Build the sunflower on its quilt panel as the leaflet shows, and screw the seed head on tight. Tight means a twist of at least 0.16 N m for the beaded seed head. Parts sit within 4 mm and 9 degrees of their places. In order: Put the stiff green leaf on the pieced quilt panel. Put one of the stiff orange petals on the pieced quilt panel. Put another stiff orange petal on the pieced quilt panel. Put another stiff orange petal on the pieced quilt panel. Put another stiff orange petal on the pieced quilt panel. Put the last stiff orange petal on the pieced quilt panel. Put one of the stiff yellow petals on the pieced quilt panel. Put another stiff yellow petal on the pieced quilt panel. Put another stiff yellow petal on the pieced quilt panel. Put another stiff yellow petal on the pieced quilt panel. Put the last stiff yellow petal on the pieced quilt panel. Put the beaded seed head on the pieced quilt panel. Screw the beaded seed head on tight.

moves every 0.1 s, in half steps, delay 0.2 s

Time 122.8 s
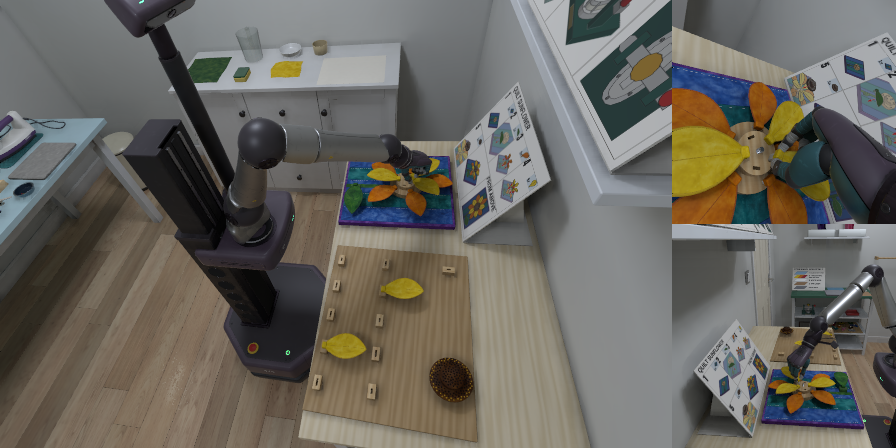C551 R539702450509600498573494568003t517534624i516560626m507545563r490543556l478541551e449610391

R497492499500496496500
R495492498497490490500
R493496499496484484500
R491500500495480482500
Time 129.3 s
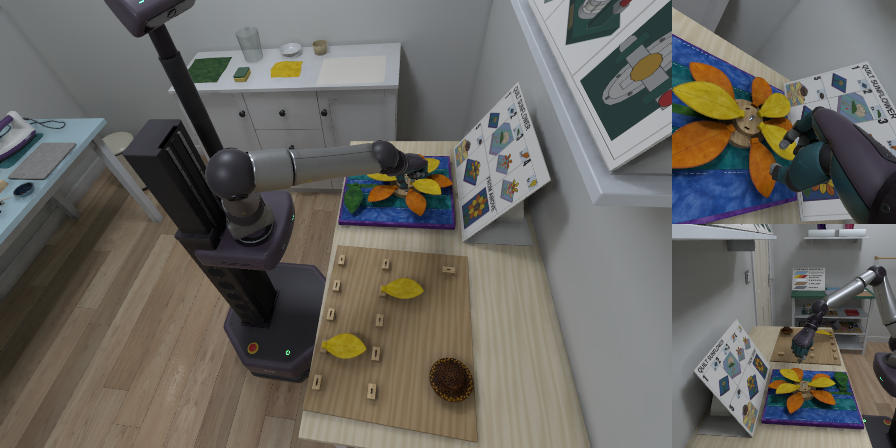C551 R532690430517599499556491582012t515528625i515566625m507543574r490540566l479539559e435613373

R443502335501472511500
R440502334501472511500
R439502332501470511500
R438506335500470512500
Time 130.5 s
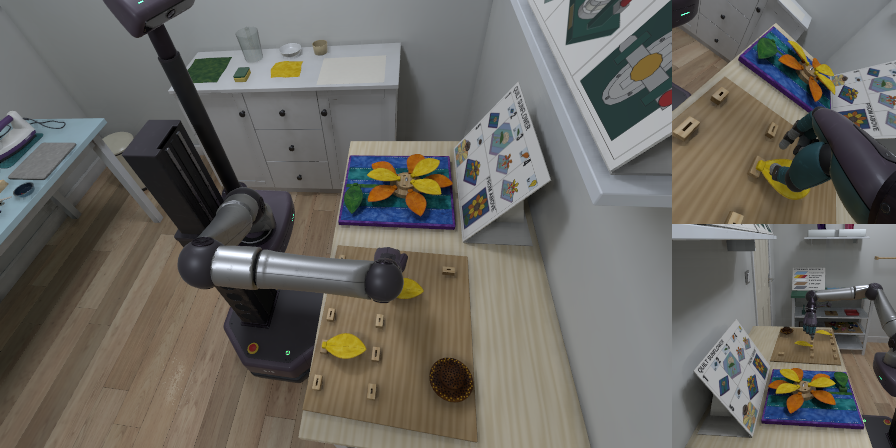C551 R507699360502600505520495598012t515528625i515566625m507543574r490540566l479539559e417640342

hold
R499504503
hold
R498500501
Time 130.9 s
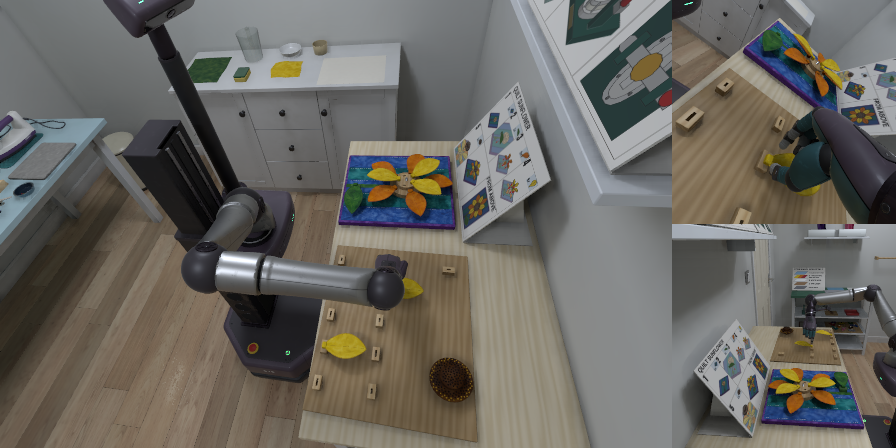C551 R507704359501600504519496598012t515528625i515566625m507543574r490540566l479539559e418642341

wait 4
R498498504
hold
hold
R499498503
hold
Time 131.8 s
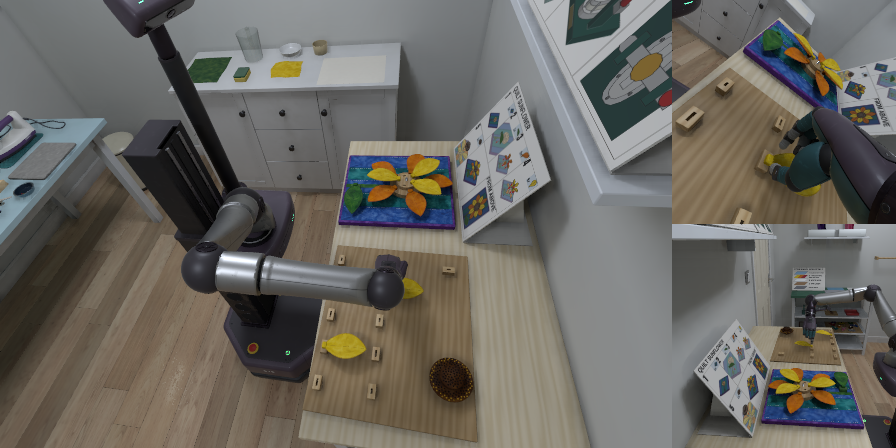C551 R507705360501600504519496598012t515528625i515566625m507543574r490540566l479539559e418642341

hold
R499512503500498500500
R500524504
R500534504
R498534505
R498528504
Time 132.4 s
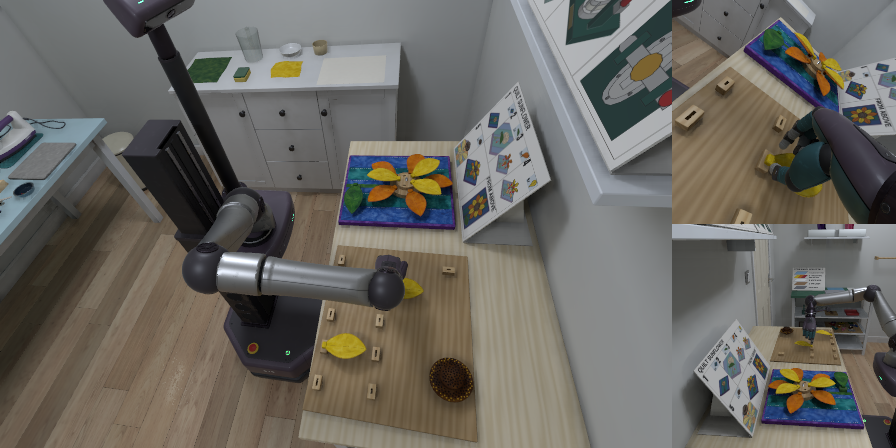C551 R507706360501600504519496598012t515528625i515566625m507543574r490540566l479539559e419643340

R498520504
hold
hold
hold
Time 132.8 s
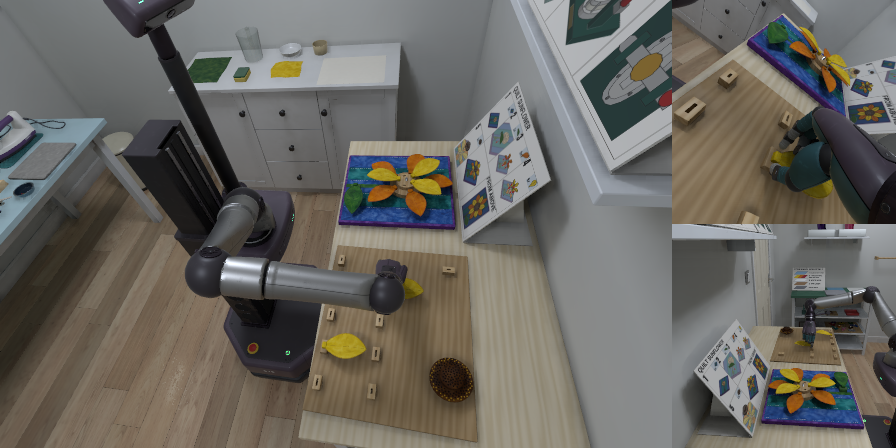C551 R507711360501600504519496598012t515528625i515566625m507543574r490540566l479539559e419645339

hold
Rt500506500i500496500
hold
Rt500506500i500496500
Rt500501499i500495500
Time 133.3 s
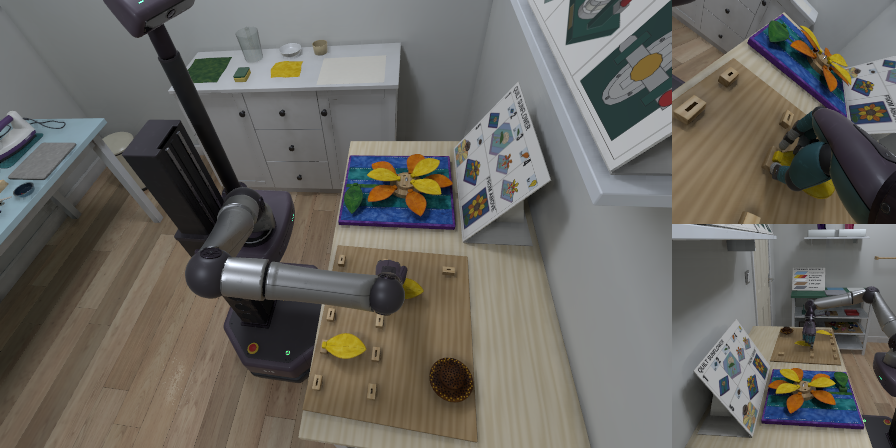C551 R507712360501600504519496598008t515530625i515564625m507543574r490540566l479539559e419645339

Rt500500499
Ri501495500
Rt500508499i500496499
R499492503t501514497i501492497m500500497r500500497l500500498
R499478503t501518495i502488495l501500497
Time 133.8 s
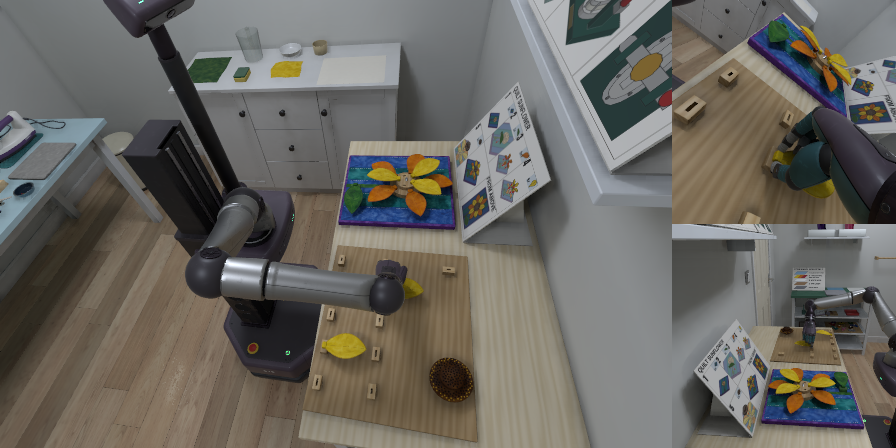C551 R507712360501600504519496598006t515530624i516559626m507543574r490540566l479539559e419645339

R499458503m500500497r500500497
R500434504t501516495i502486495m500500497r500500497l501501497
R500414509500504500500t502516495m500500497
R505406529500518500500m500500497r500500497l500500498e482454524
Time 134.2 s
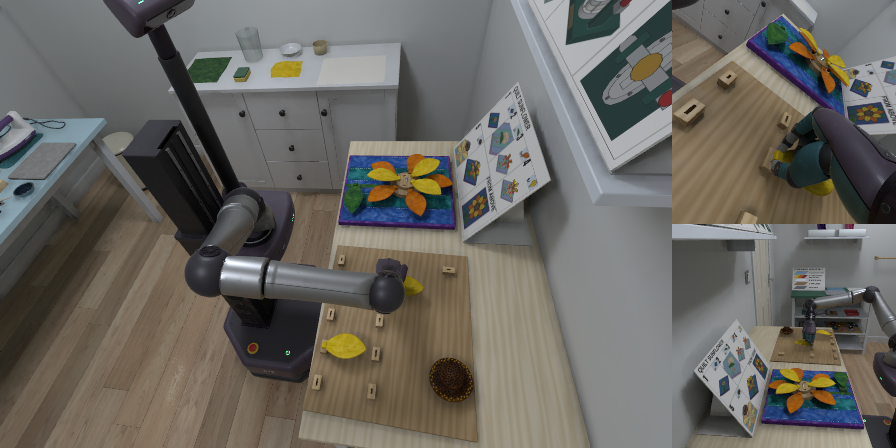C551 R507709360501600504519496598003t515533624i516559625m507544571r491540563l479539557e419644340

R513410559499536498500m500500497r500500497l500500498
R524428595499556498500
R534454628498574497500m500500497r499501498l500501498
R539476650498588497500
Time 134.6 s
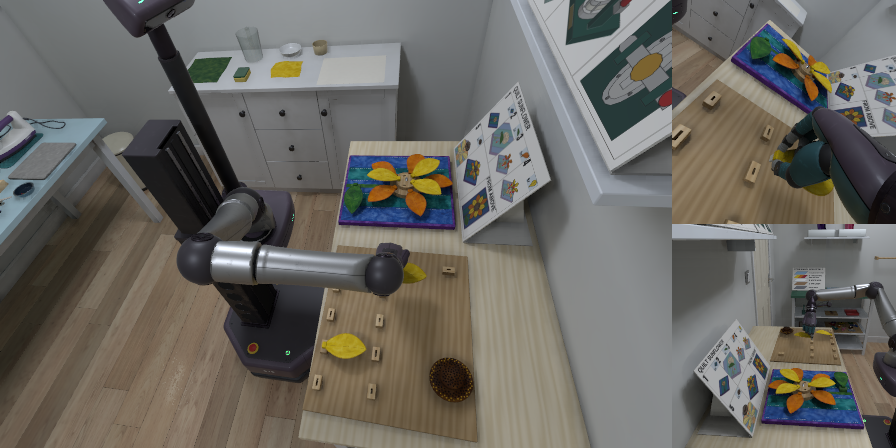C551 R508695364502600504527496596003t515534624i516559625m507544568r491540559l479540554e417637344

R544490662497594495500m500500497r500501498
R542496663497596495500m500501498r500501499l500501499
R541498661497594495500e512382691
R536498648497586495500e521406695
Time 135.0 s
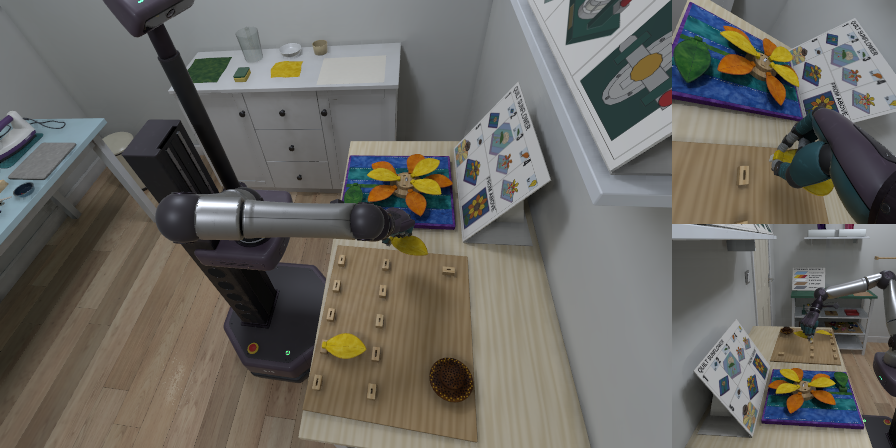C551 R515689387504600501567497574003t515534624i516559625m507544565r490541557l479541552e412618359

R527498620498570497500m500500499r500501499e520434673
R520498597500556496500e516456645
R517498578500546496500e515474616
R515496574498542497500e517484587
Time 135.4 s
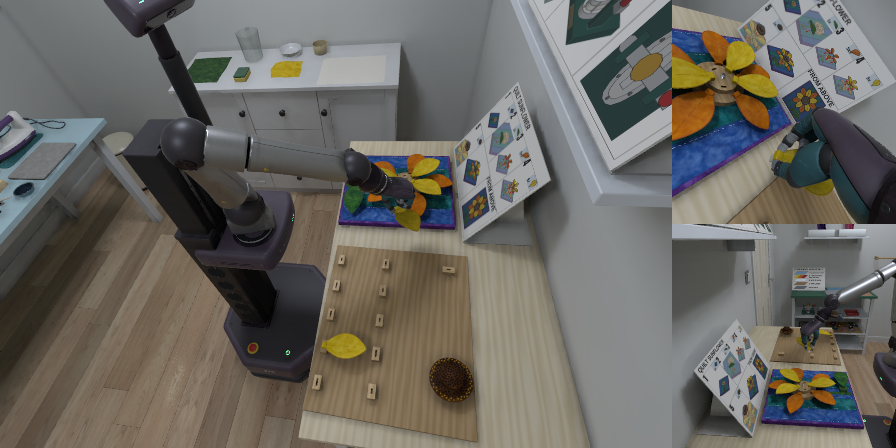C551 R521688412504600496594497533003t515534624i516559625m507545563r490542556l478542551e415601390

R515494572499542498500
R516494569499542498500
R519496565499542498500
R519498565497542499500
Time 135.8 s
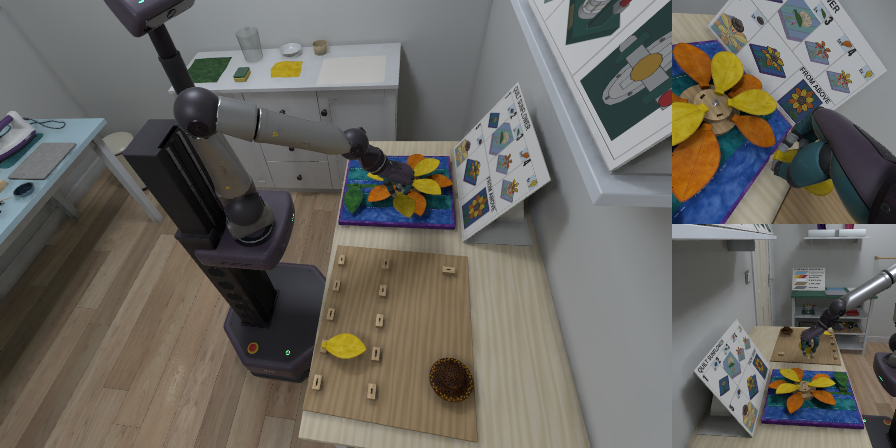C551 R524688425504600494600497508003t515534624i516559625m507545563r490542556l478542551e418597406

R522498570497544499500
R525502585496554498500
R526508591496556498500
R521526573496546498500
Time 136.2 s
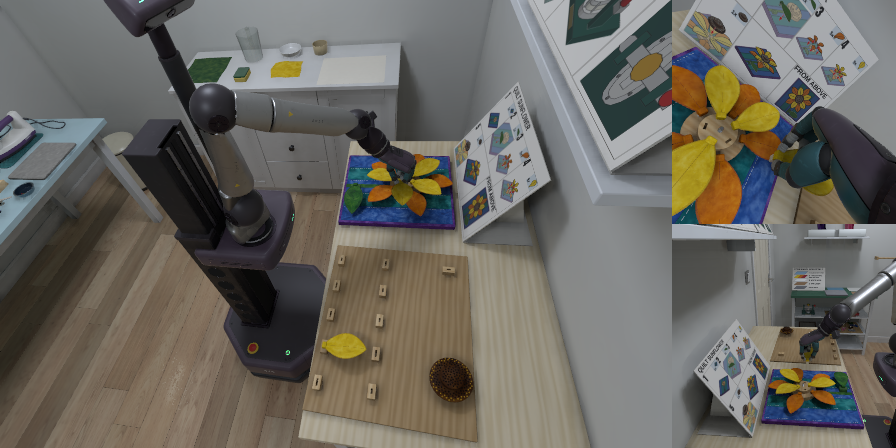C551 R527688436502600493599497484003t515534624i516559625m507545563r490542556l478542551e426598408

R512542546499530498500
R504552519t503515495r499501500e557524507
R498552505
R497540499
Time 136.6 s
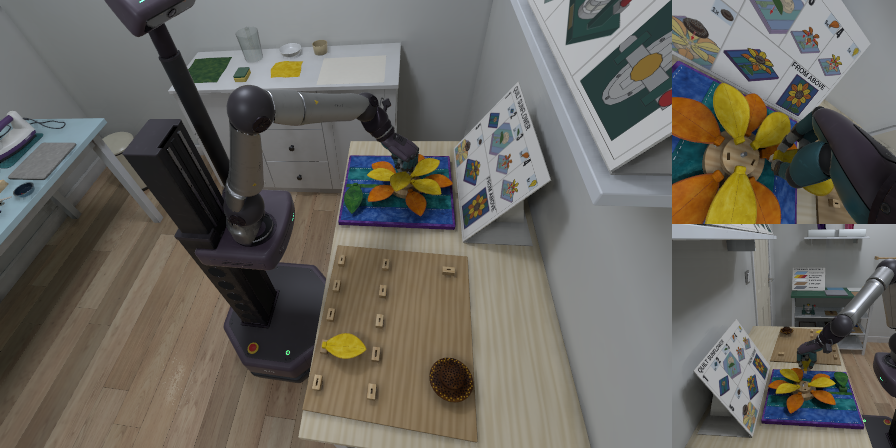C551 R532692448500600490591496458003t515534624i516559625m507545563r490542556l478542551e443603411

R497526499
hold
hold
hold
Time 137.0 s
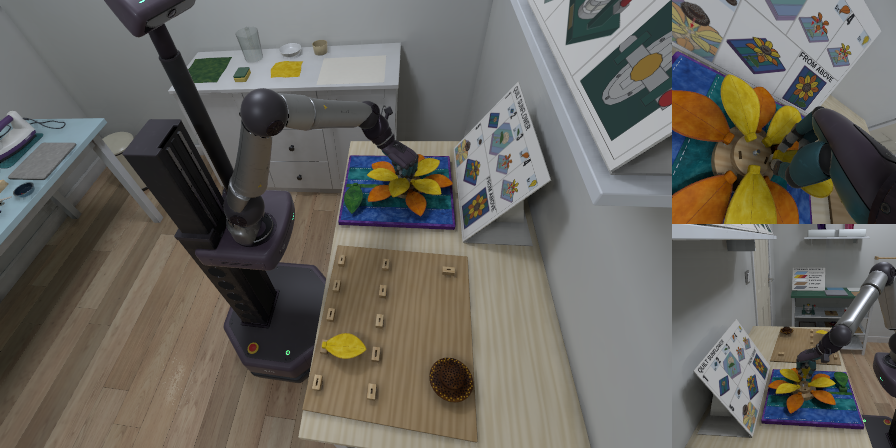C551 R532699449500600491590496456003t516534624i516559625m507545563r490543556l478542551e449605411

hold
hold
hold
R498498497
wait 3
Rt501515495
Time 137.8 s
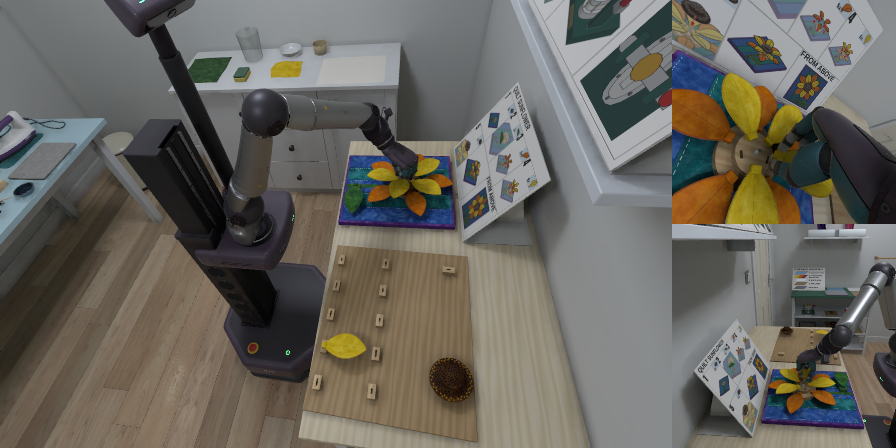C551 R532700449500600491590496456003t516534624i516559625m507545563r490543556l478542551e449605411

R497502499497500499500
R496504500496500498500
R494508501496498498500
R495510498
R496512498
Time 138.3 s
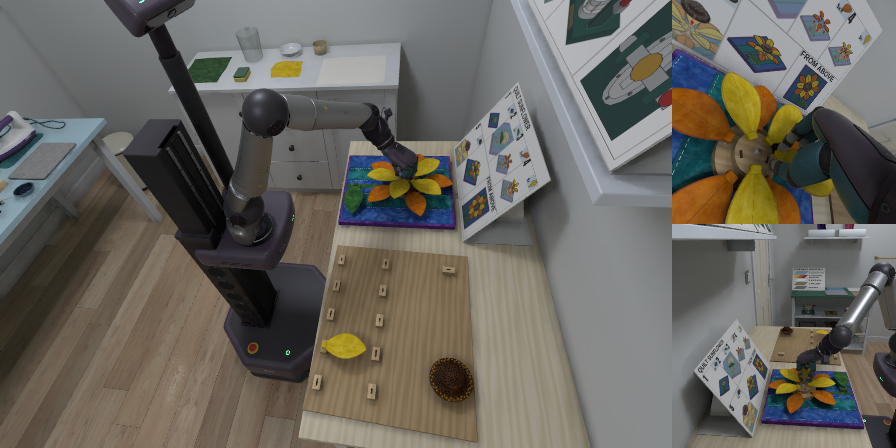C551 R532700449501599490590495456003t515534624i516559625m507545563r490543556l478542551e449606411

R497512499
R497512499
R497512499
R499512498
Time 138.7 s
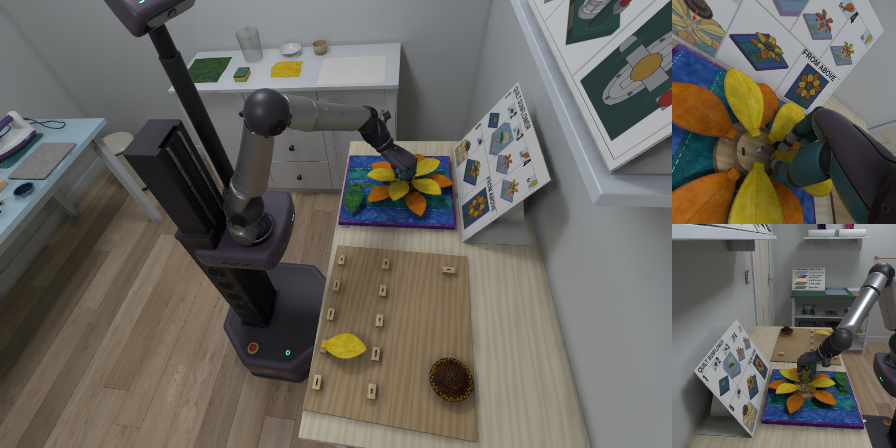C551 R531702449502599489590494457003t515534624i516559625m507545563r490543556l478542551e450606412

R499514498
R499514498
R496510498
R499498498
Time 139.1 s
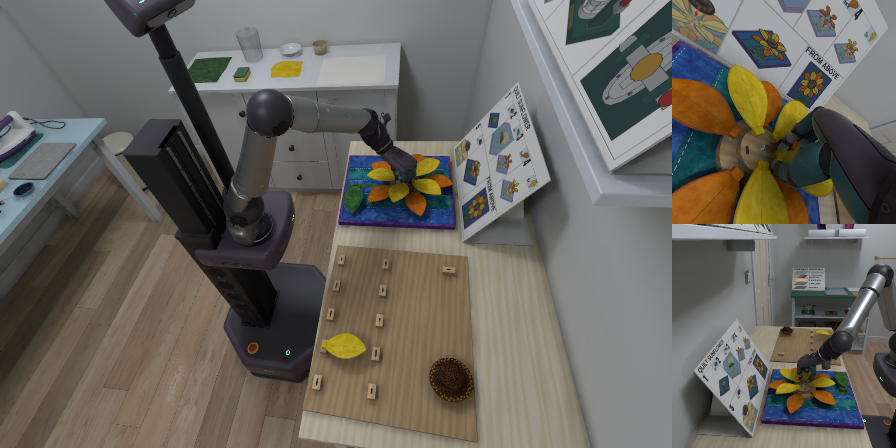C551 R531705449502599489590494457003t515534624i516559625m507545563r490543556l478542551e451607412

hold
hold
hold
hold
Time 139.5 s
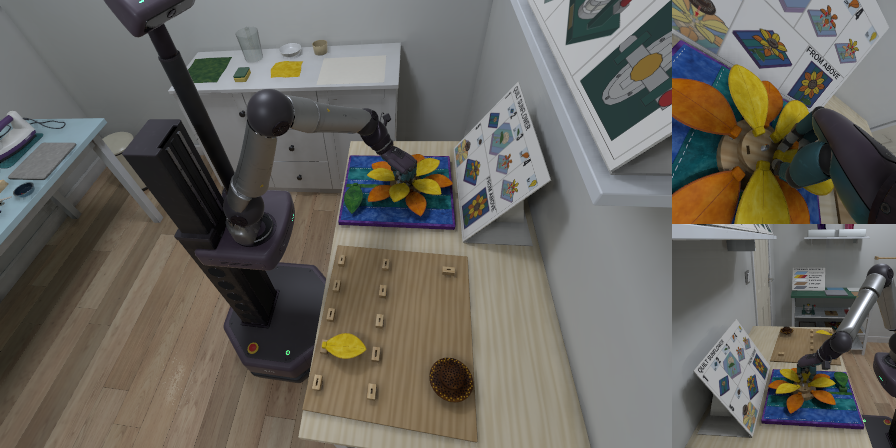C551 R531705449501599489590494457003t515534624i516560626m507545563r490543556l478542551e451607412

Rt501513496i502487496
Rt501505499i501495499
Rt500499500i500501500
Rt500497500i500503500
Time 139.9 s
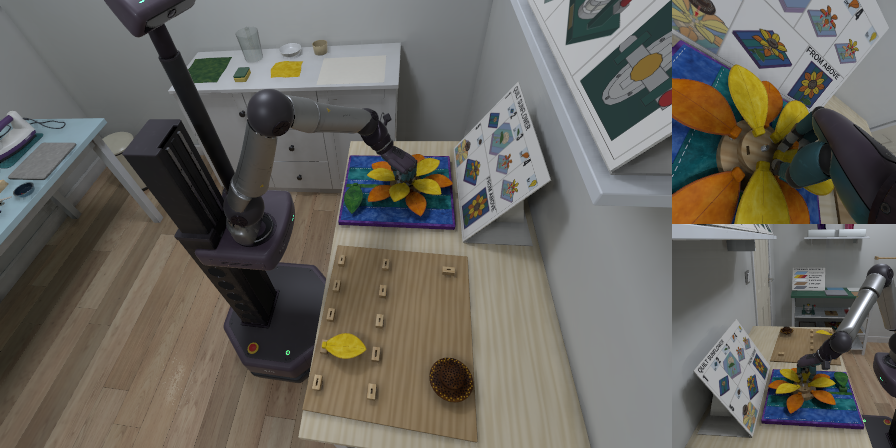C551 R532705449501599489590494457003t515534624i516560626m507545563r490543556l478542551e451607412

Rt500496500i499504500
hold
hold
hold
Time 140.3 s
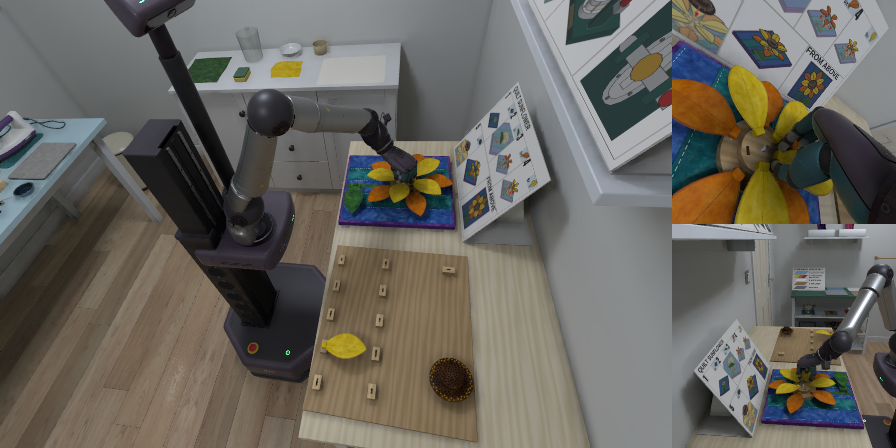C551 R532705449501599489590494457007t515531624i515563626m507545563r490543556l478542551e451607412

Rt500498500
R497494499
R497488499
R497466499m500500502r500499501l500499501
R498442497t501500500i500500499r500500503l500498504
R491428484502504499500m499500505r500499504l500499503
